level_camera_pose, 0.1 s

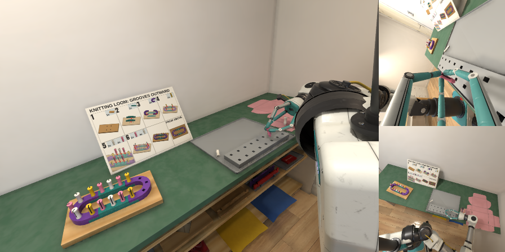R 302 377 673, -83 35 -43, 36 93 6, 8, tips 0 -8 198, 10 5 199, -10 5 199. Base. Camera 1271, -5 44 90, 99 11 0
R576594418417535457536593506008t500500500i500500500m500500500 B500500500

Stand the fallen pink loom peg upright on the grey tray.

R577595417408516465515599506000t500504499i491496497m510496496
